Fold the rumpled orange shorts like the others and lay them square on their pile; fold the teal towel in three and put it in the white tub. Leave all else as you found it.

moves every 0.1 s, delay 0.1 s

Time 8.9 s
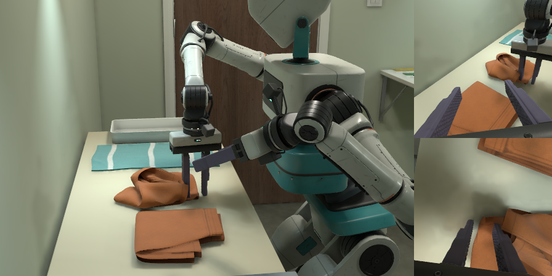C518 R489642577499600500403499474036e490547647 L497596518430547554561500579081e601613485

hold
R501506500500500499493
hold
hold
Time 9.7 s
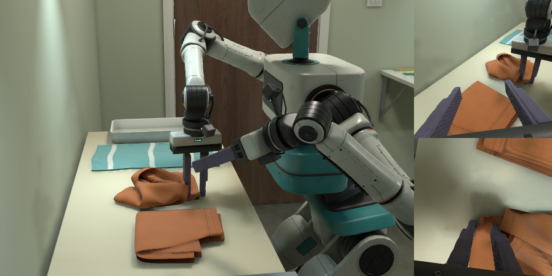C518 R489643577498600500403498474029e490547647 L497596518430547554561500579081e601613485

hold
R503505501500500498497
hold
R503506501501500498494
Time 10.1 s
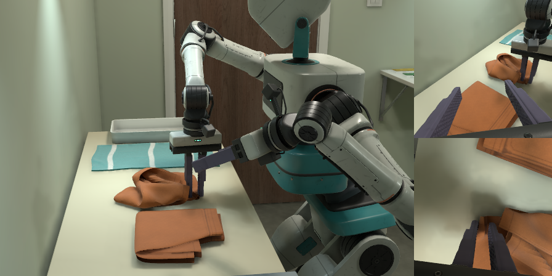C518 R489643577498600499404498474020e490547647 L497596518430547554561500579081e601613485

hold
R503506502501500498494
hold
hold
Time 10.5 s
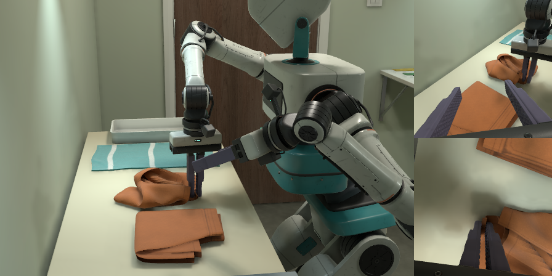C518 R489643577499600500404499474009e490547647 L497596518430547554561500579081e601613485

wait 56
R502505502
R502501502e500497499 L500496500e499499501
R502495501e500490499 L500489500e499493501
R501487501e500484499 L500483500e500484501
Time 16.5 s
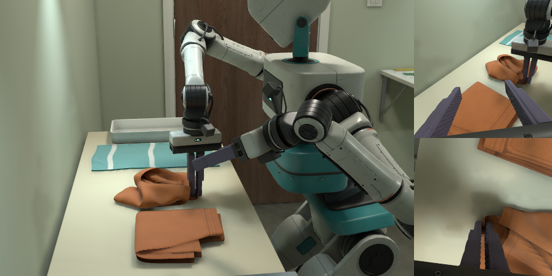C518 R489641577500600500404500474006e490545647 L497594518430547554561500579081e601611485

R500479500500500499495e500479501 L500479500500500500500e501479500
R500473500e501476502 L500474500e500476498
R500474500e501477502 L500475500e499477498
R500478500e500479501 L500479500e500479500
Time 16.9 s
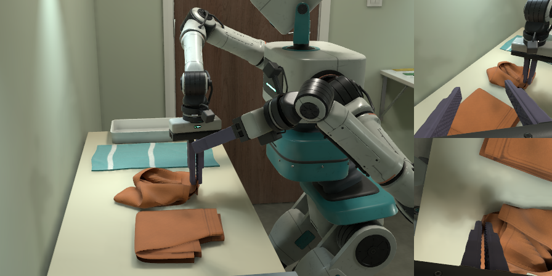C518 R489629577500600500404500474002e490535647 L497582518430547554561500579081e600601484

R500479500e500479500 L500479500e501479500
R500481500e500480500 L500481500e501480501
R500480500e500480500 L500480500e500480501
R500480500e500479500 L500480500e501480501
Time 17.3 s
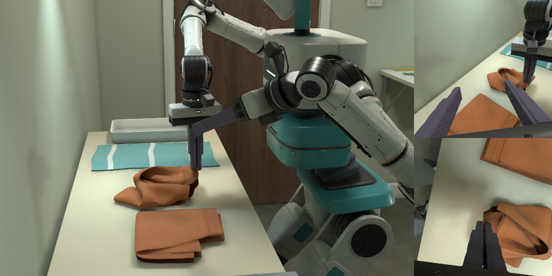C518 R489621577501600500404501474002e490526647 L497574518430547554561500579081e600592484

R500479500e500479500 L500480500e501480501
R500479500e500479500 L500479500e500479500
R500479500e500479500 L500479500e500479500
R500479500e500479500 L500480500e501480500
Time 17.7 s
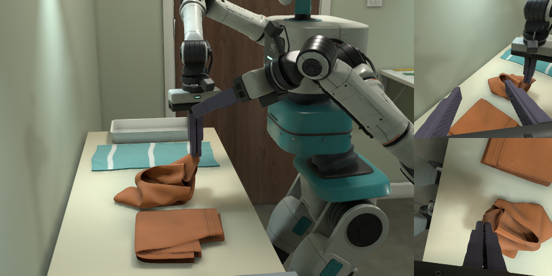C518 R489611577501600500404501474002e490516647 L497563518430547554561500579081e600582484

R500482500e500481500 L500483500e501482502
R500488500e499484499 L500488500e502486503
L500494500e502492502
R500499500
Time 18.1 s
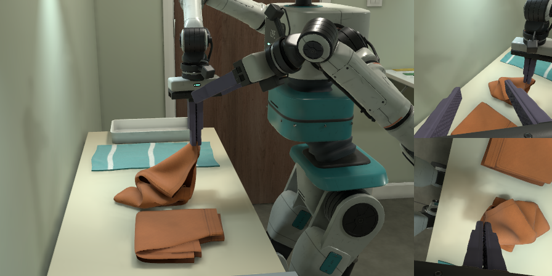C518 R489607577501600500404501474002e490510646 L497559518430547554561500579081e601576485

hold
hold
hold
hold
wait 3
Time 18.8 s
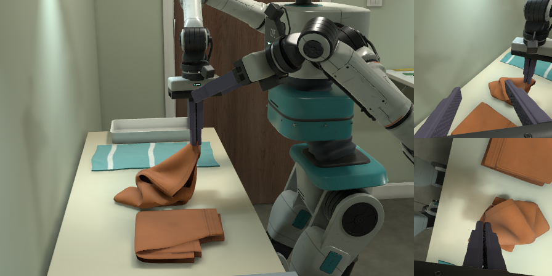C518 R489606577501600500404501474002e490510647 L497559518430547554561500579081e601576485

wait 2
R499494500500503500500
R497488501500506500500
R494481502500510500500
R493476503500513500500
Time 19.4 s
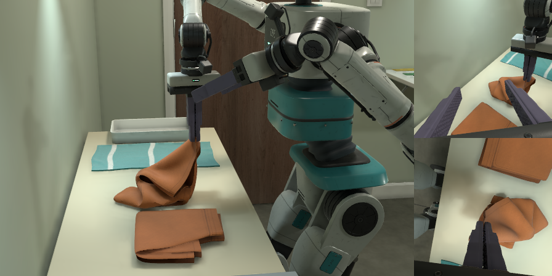C518 R488601578500600500402500482002e491507648 L497559518430547554561500579081e601576485

R492472503500515500500
R491470504500516500500
R490469504500517500500
R491469504501517500500
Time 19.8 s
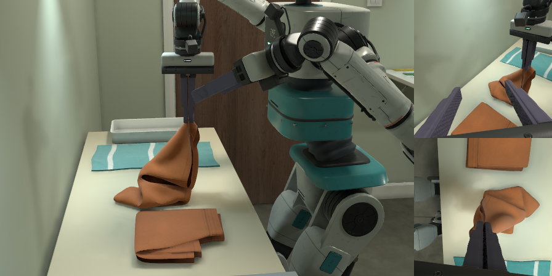C518 R483587580500600500401500510002e493501652 L497559518430547554561500579081e601576485

R491470503501517500500
R491470503500517500500
R491470504500516501500
R491471505500516501500
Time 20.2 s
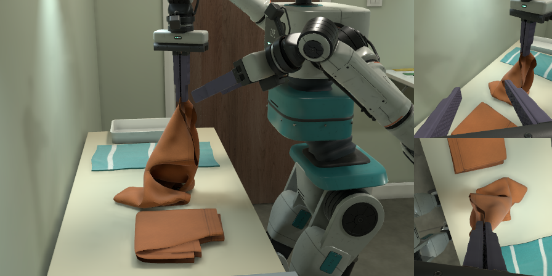C518 R479573581500600499406500535002e497496654 L497559518430547554561500579081e601576485

R491472504500517500500e510487501
R491473504500517500500
R492474505501517500500
R492474505500517500500
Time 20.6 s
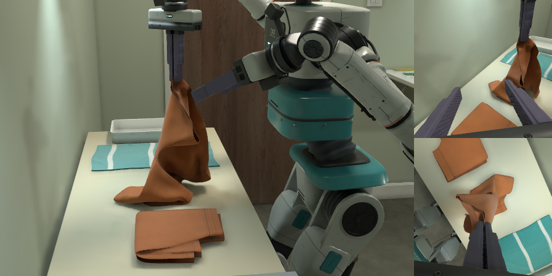C518 R476563583500600500417500556002e501491654 L497559518430547554561500579081e601576485

R492475505500517501500
R492476505500517501500
R493476504500517501500
R492477505500517501500
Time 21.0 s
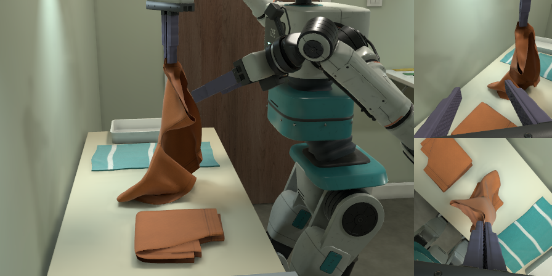C518 R473552585498600499434500575002e504487654 L497559518430547554561500579081e601576485

R492478505500516501500
R493479504500516501500
R494480504499517501500
R494481504499517501500
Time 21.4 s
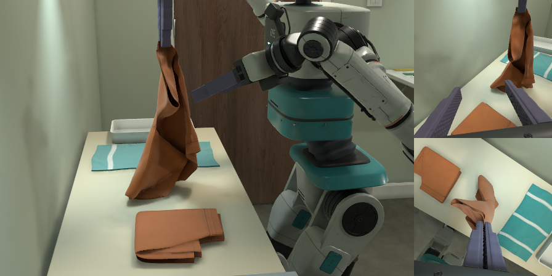C518 R470542587497600499456500590002e507485654 L497559518430547554561500579081e601576485

R493481505500517501500
R494482504500517501500
R495484504500517501500
R496486504500517501500e508496494
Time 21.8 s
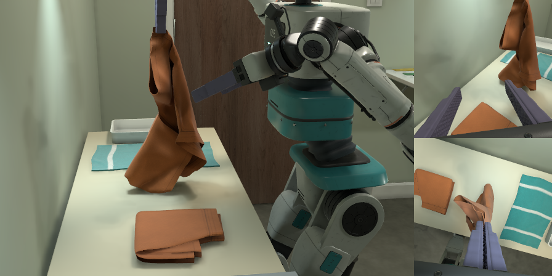C518 R467534589495600500481500598002e509483652 L497559518430547554561500579081e601576485

R496488503499517501500e507496495
R497489503499516501500e504497495
R498491503500516500500e503499495
R498492502500517500500e503499494
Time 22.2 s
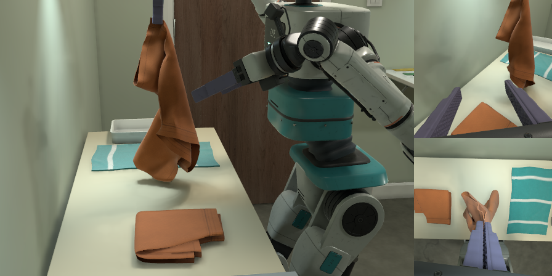C518 R466530591494600500506500600002e512482650 L497559518430547554561500579081e601576485

R498492502500517500500e503500494
R499492502499517499500e503500495
R499493502499517499500
R499494502500517500500
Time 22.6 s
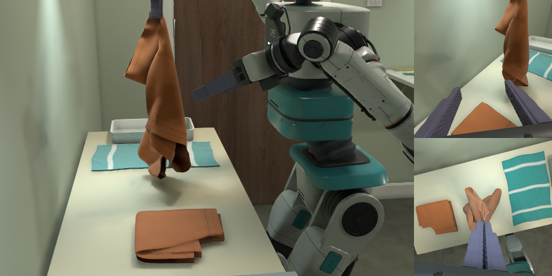C518 R465526591495600500532501595002e513482647 L497559518430547554561500579081e601576485

R499495502500517500500
R499495502499517499500
R499495502499517499500
R499496501500516499500
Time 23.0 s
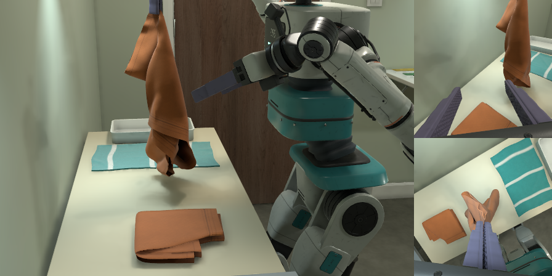C518 R464524592496600501556502583002e513482645 L497559518430547554561500579081e601576485

R499496500500516499500e497506497
R499497501499517499500
R500497502499517499500
R500498501499517499500
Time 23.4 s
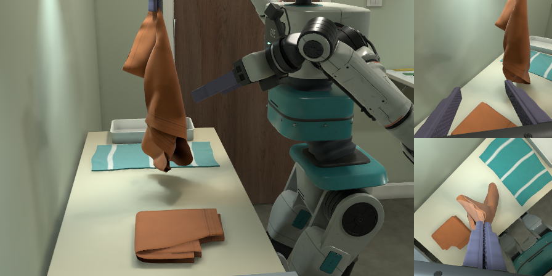C518 R464523593498600500577501563002e512484644 L497559518430547554561500579081e601576485

R500498500499515499500
R500499500500513499500
R500499500500511499500
R500500500499508499500
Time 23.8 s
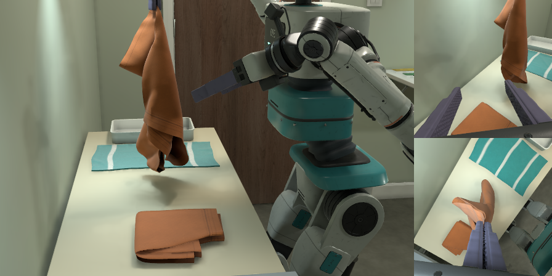C518 R464522593499600500587501549002e512484643 L497559518430547554561500579081e601576485

hold
hold
hold
hold
